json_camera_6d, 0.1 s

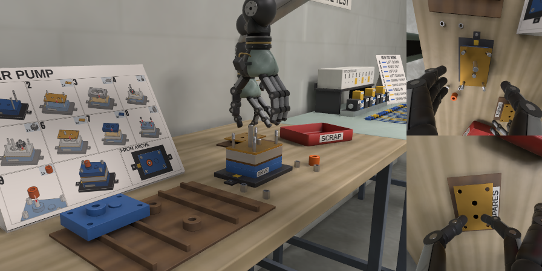R 138 -40 1198, 0 98 21, 74 14 -65, 24, tips 0 -22 145, 23 103 129, 0 20 147, -23 102 129. L 127 -55 875, 0 98 21, -75 -14 65, 102, tips 0 61 145, 23 -59 147, 0 -59 147, -23 -59 147. Base. Camera 287, -1 -98 -21
{"right": {"position": [0.138, -0.040, 1.198], "rotation": [0.667, -0.156, 0.728, 0.745, 0.137, -0.653], "gripper": 0.024, "thumb": [0.000, -0.022, 0.145], "index": [0.023, 0.103, 0.129], "middle": [0.000, 0.020, 0.147], "ring": [-0.023, 0.102, 0.129]}, "left": {"position": [0.127, -0.055, 0.875], "rotation": [-0.664, 0.160, -0.730, -0.747, -0.139, 0.650], "gripper": 0.102, "thumb": [0.000, 0.061, 0.145], "index": [0.023, -0.059, 0.147], "middle": [0.000, -0.059, 0.147], "ring": [-0.023, -0.059, 0.147]}, "base": [0.000, 0.000, 0.000]}

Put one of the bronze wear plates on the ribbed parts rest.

{"right": {"position": [0.138, -0.040, 1.198], "rotation": [0.667, -0.157, 0.728, 0.745, 0.137, -0.653], "gripper": 0.024, "thumb": [0.000, -0.023, 0.145], "index": [0.023, 0.103, 0.129], "middle": [0.000, 0.020, 0.146], "ring": [-0.023, 0.102, 0.129]}, "left": {"position": [0.128, -0.050, 0.878], "rotation": [-0.665, 0.163, -0.729, -0.747, -0.140, 0.650], "gripper": 0.103, "thumb": [0.000, 0.061, 0.145], "index": [0.023, -0.060, 0.147], "middle": [0.000, -0.060, 0.147], "ring": [-0.023, -0.060, 0.147]}, "base": [0.000, 0.000, 0.000]}
